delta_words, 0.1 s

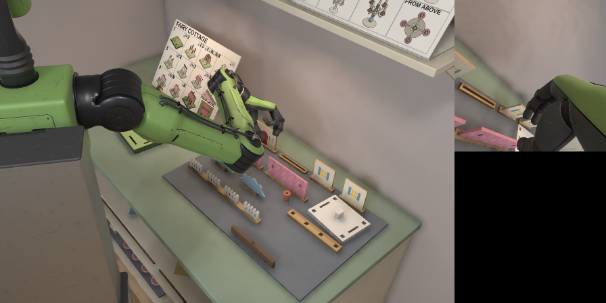R 137 849 1101, 28 86 -42, 93 -12 36, 28, tips 15 26 124, 24 68 125, 7 68 125, -10 40 66. Base. Camera 1859, 1 64 77, 100 -1 0

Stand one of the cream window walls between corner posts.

R left 1 up 1 away 1 tipaway 0 open 1t500500500i500499500m500500500r500500500 B501500490
